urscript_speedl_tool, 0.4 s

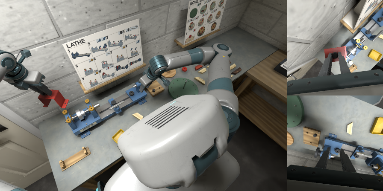R 13 709 556, -23 95 22, -72 -1 -69, 38. L -471 593 432, 2 98 21, 100 0 -6, 23. Base. Camera 926, 1 82 58, 100 -1 0

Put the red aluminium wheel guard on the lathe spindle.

speedl(in_tool([0.067, -0.162, 0.029, -0.04, -0.32, -0.12]), a=5) # right
rq_move(179) # right
speedl(in_tool([-0.003, 0.080, 0.000, -0.13, 0.00, 0.64]), a=5) # left
rq_move(253) # left
set_base([0.000, 0.000, 0.000])
